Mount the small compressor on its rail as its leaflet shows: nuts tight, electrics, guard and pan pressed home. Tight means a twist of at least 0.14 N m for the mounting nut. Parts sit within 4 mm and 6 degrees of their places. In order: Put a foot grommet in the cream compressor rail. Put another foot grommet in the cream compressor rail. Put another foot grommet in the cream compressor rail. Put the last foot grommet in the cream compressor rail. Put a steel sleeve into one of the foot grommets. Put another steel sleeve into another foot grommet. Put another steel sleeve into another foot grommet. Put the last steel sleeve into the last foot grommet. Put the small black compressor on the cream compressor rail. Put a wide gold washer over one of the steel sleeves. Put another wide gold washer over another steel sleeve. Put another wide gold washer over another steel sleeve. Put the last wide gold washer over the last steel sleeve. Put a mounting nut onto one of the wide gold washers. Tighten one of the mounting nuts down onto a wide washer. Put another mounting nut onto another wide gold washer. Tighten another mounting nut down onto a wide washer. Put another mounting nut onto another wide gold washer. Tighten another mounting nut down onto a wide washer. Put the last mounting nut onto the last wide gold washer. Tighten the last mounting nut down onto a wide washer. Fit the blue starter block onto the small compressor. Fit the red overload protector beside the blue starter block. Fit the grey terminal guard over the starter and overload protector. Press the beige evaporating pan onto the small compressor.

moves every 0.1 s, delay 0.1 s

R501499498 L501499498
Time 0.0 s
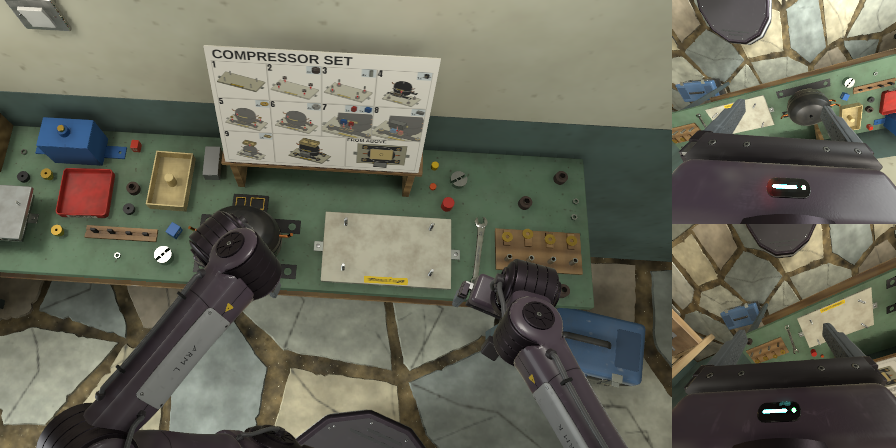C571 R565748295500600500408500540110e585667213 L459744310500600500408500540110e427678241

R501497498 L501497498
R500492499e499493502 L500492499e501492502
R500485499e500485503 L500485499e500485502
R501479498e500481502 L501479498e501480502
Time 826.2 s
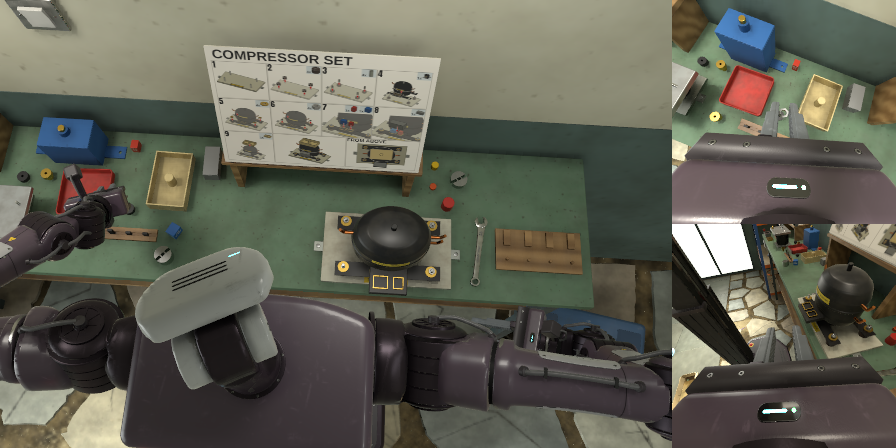C571 R565783294411540523525500597024e602674257 L382789367484576563597500524014e343695278

L541505485500503500500
L542506485500503500500
L542507485500503500500e505513529
L542506486500502499500
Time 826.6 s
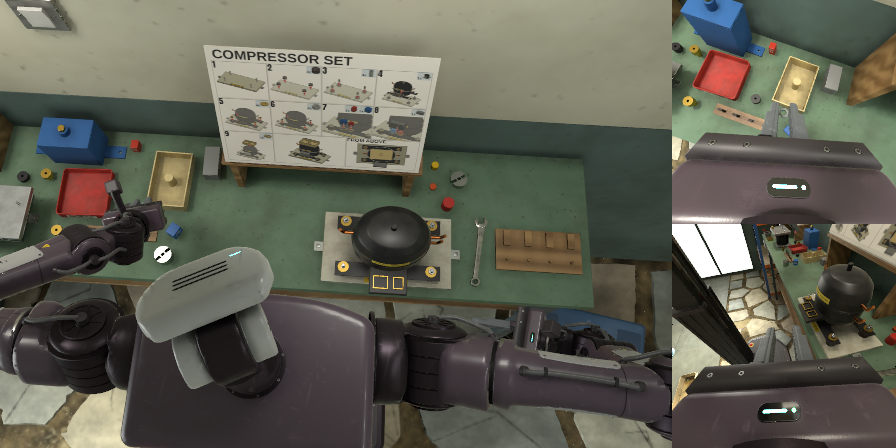C571 R565783294411540523525500597024e602674257 L401792361487576564598500519014e345700288

L542506486501502500500
L542508483500503500500
L541507484500503500500
L542507484500503500500
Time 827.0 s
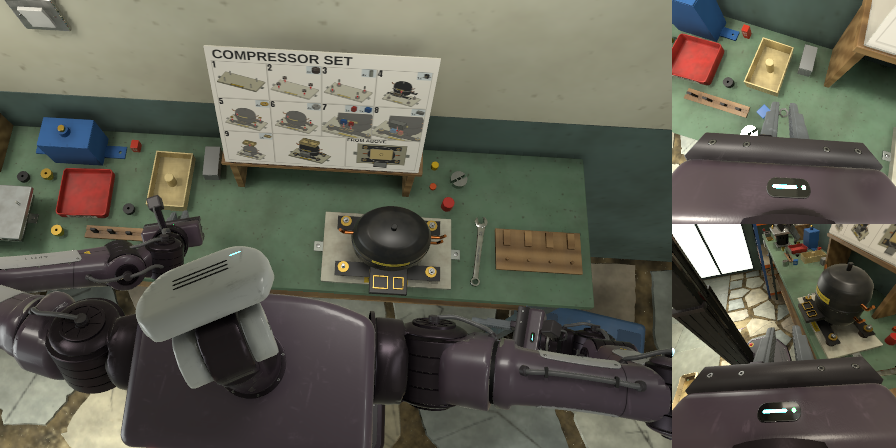C571 R565783294411540523525500597024e602674257 L418794356489576564599500516014e349707299

L542506485500503500500
L541506485
L541507485500502500500
L541507485500503500500
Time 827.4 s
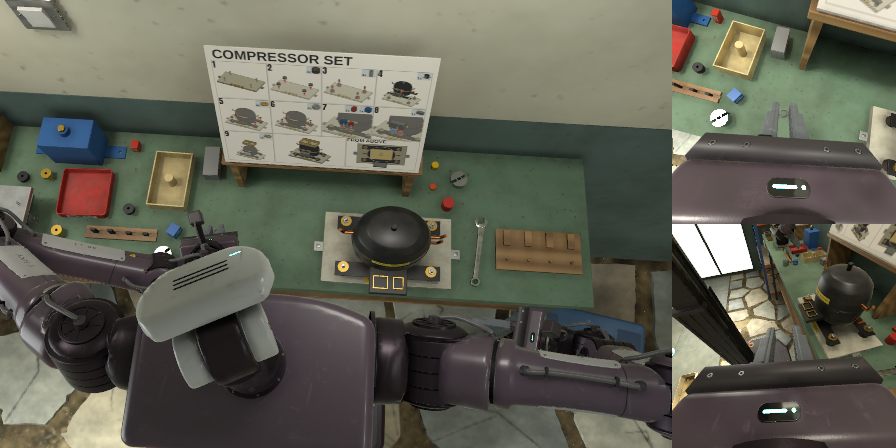C571 R565783294411540523525500597024e602674257 L439798348492576565599501512014e366717323

L542506484500503499500
L541506484500503499500
L541506484500503500500
L541507487500502500500e541526509
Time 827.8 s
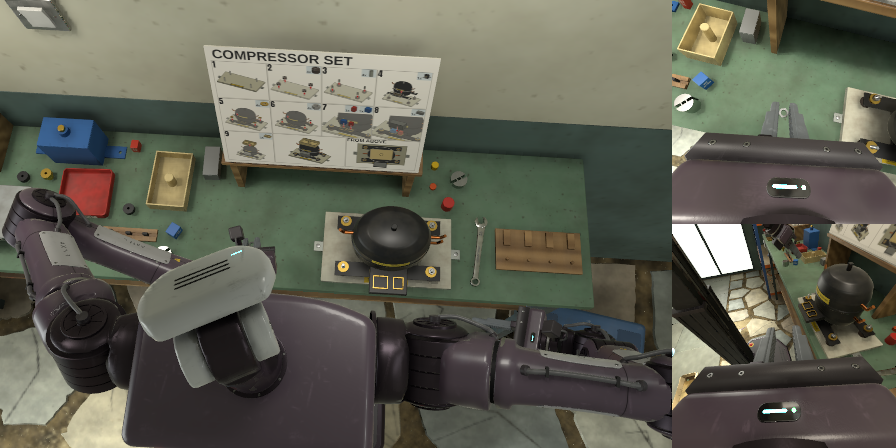C571 R565783294411540523525500597024e602674257 L458801342495576565600500507014e383729330

L542508489500502499500e541525504
L542508491e537526498
L542508493500501500500
L542507494500502500500
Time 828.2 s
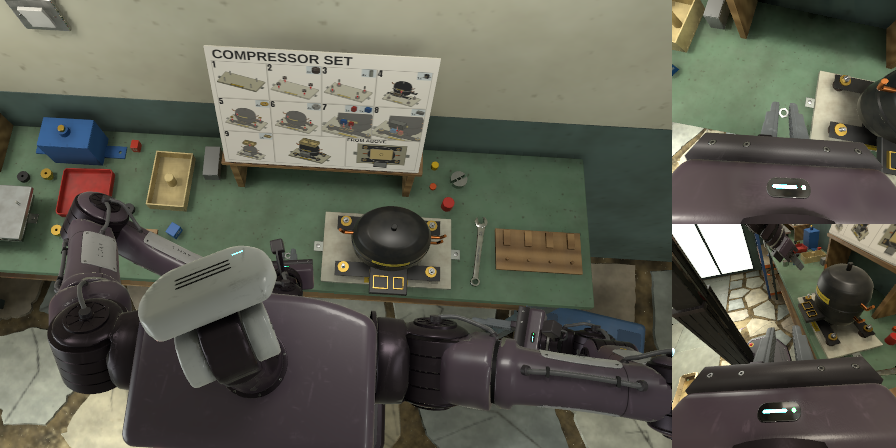C571 R565783294411540523525500597024e602674257 L478805338496576565600500505014e400741330

L542507495
L542509497
L539509498500502499500
L528506500
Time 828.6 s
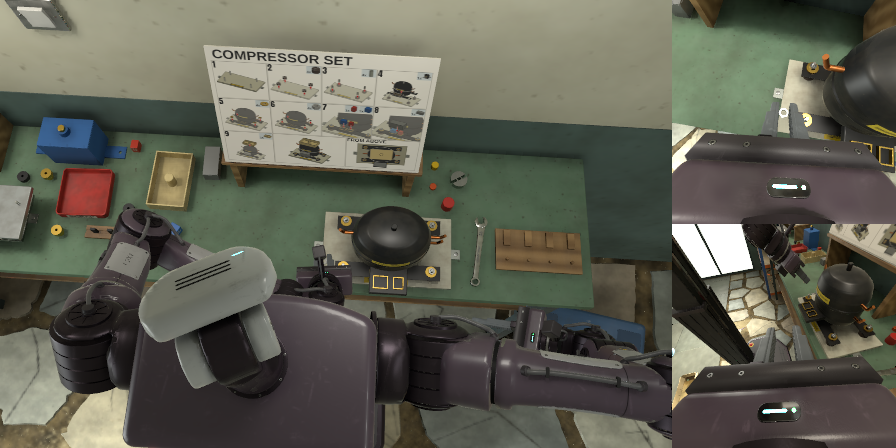C571 R565783294411540523525500597024e602674257 L497809337497576565600500504014e416749326

L516504501
L507502500
hold
hold
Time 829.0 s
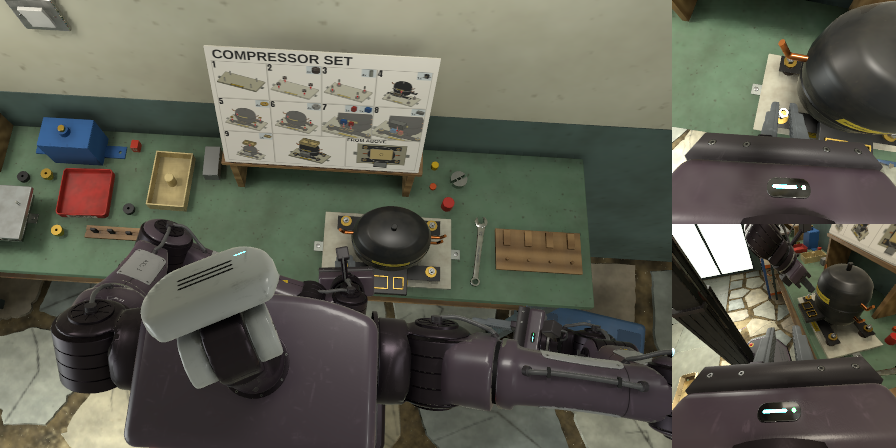C571 R565783294411540523525500597024e602674257 L504810337498576565600500503014e420750324

hold
hold
hold
L498500499
hold
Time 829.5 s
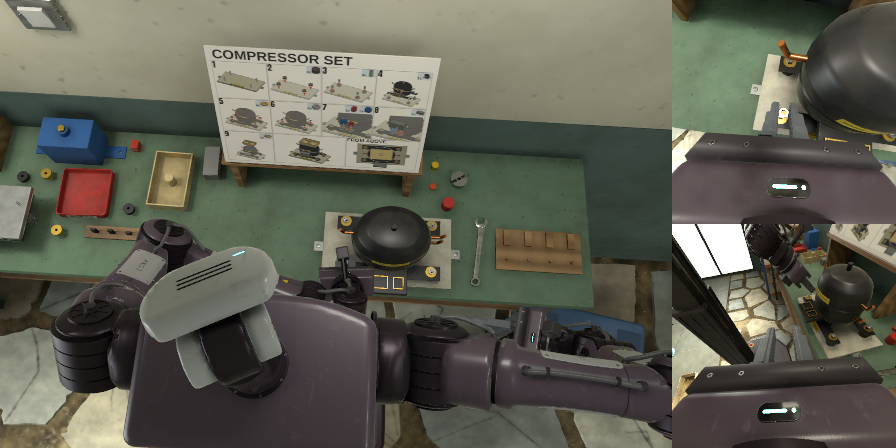C571 R565783294411540523525500597024e602674257 L504810337499576565600500502014e420750324

hold
hold
L497500499
L496502499
L497503498
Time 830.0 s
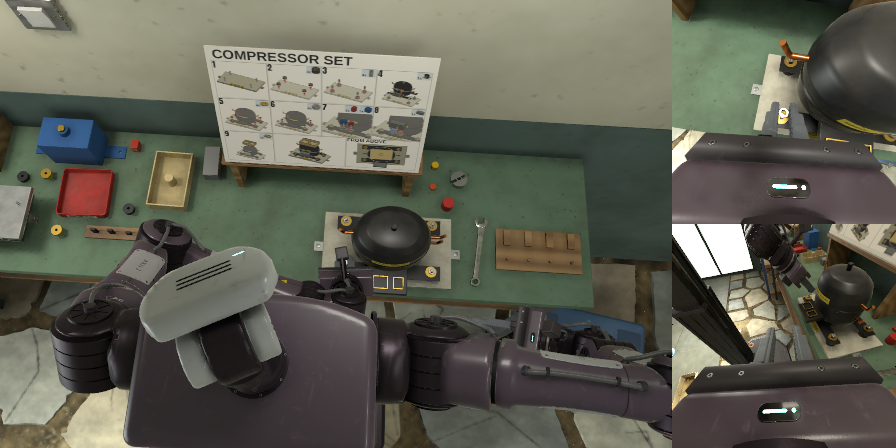C571 R565783294411540523525500597024e602674257 L503811337499576565600500502014e419750324

L498503498
L498503499
hold
L499501499
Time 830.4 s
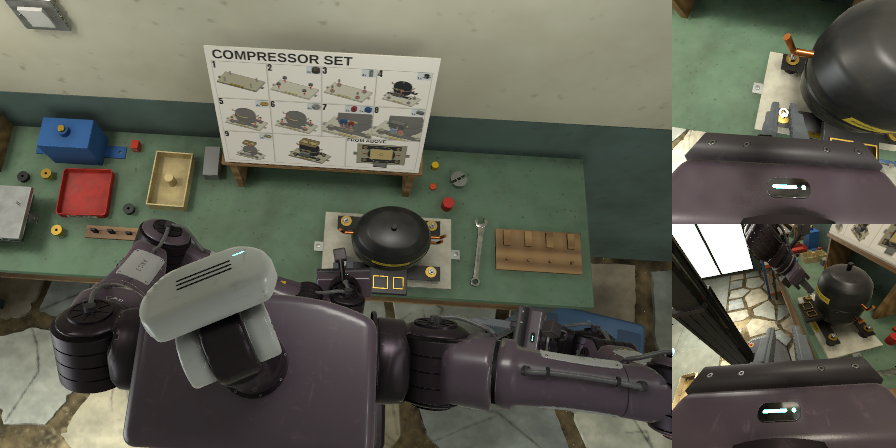C571 R565783294411540523525500597024e602674257 L503812337499576565600500502014e419750324

hold
hold
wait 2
L500500498
L500501498
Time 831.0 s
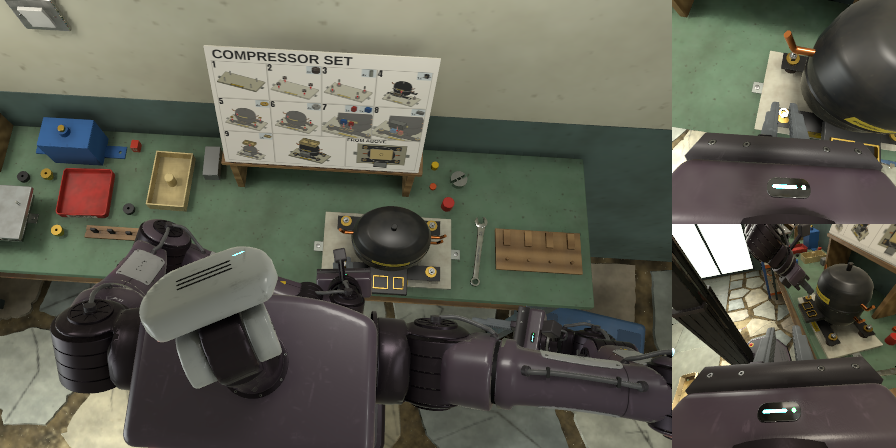C571 R565783294411540523525500597024e602674257 L503813337499576565600500502014e419750324

L500501499
hold
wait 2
L499500499
L499501499
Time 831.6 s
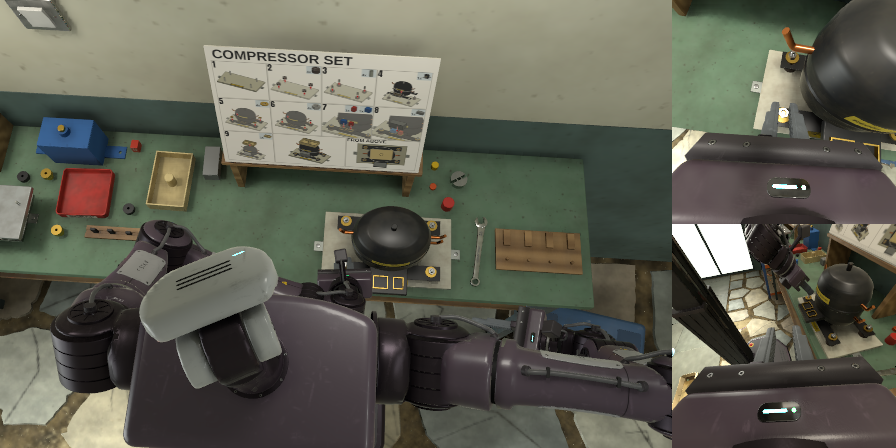C571 R565783294411540523525500597024e602674257 L503813336499576565600500502014e420750324

L499501499
L499501499
L499502499
L499502499
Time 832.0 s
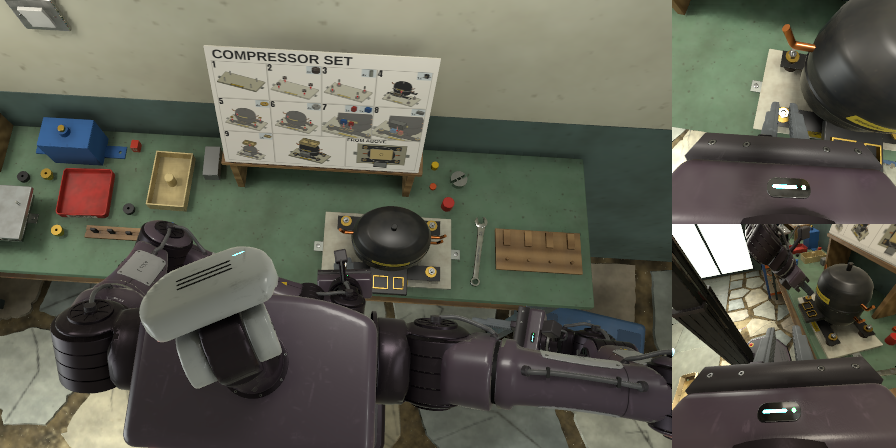C571 R565783294411540523525500597024e602674257 L503814336499576565600500502014e420750324

L499502499
L499503499
L499503499
L499502499
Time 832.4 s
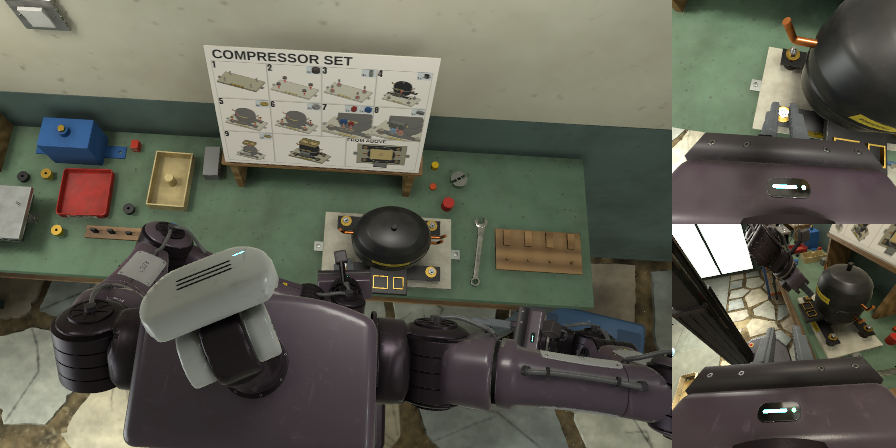C571 R565783294411540523525500597024e602674257 L503816337499576565600500502014e420751323

L499502499
L499501499501500500497
hold
hold
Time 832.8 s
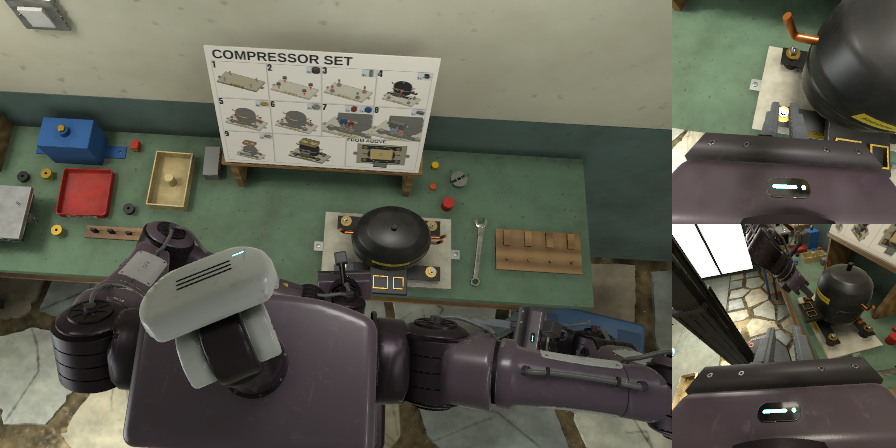C571 R565783294411540523525500597024e602674257 L503816337498575566600500502013e420751323

L499501499499500500497
hold
hold
L499501498500505500500
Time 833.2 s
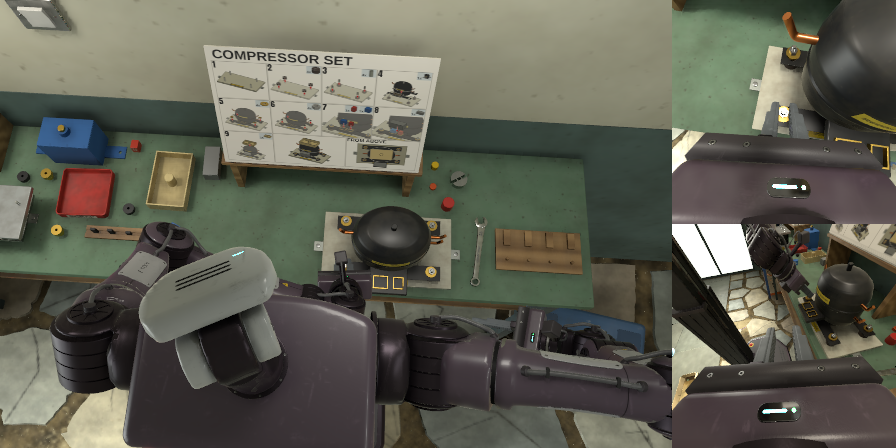C571 R565783294411540523525500597024e602674257 L503816337498576565600500502013e420751323

L499501498500510500500
L500501499500514500497
L500501499500517500497
L500501499500519500497
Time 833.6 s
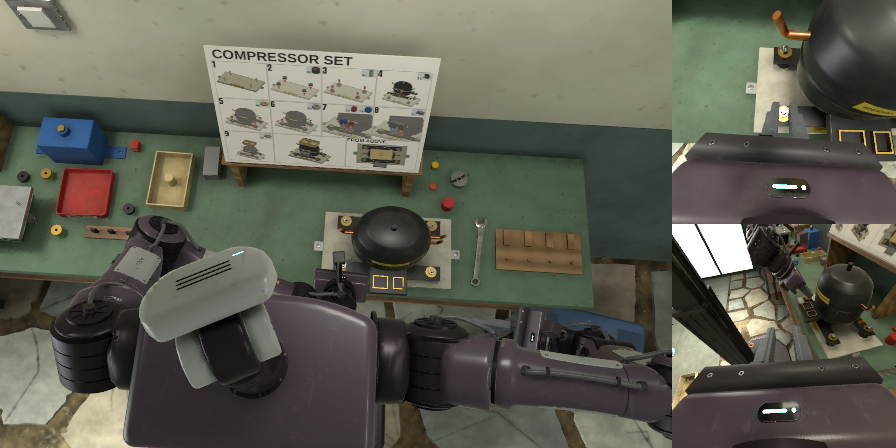C571 R565783294411540523525500597024e602674257 L503816336512575565598500482013e415748327

L500501499499519500500
L500501499499518500500
L500500499500518500497e484491505
L500500499500518500500e484490505
